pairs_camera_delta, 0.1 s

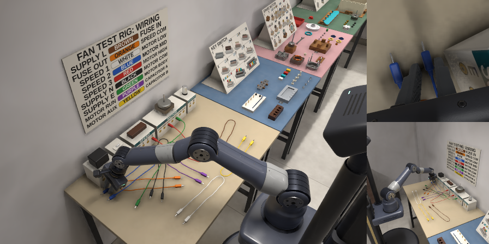R -323 286 1287, -41 67 62, -65 -69 32, 21. Base. Camera 1906, 0 -73 -68

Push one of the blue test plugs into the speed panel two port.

position x=+0 y=+0 z=+0 rotation rx=+0.0 ry=-0.3 rz=+0.3 grip=-21 | base forward=+0 left=+0 turn_left=+0.0
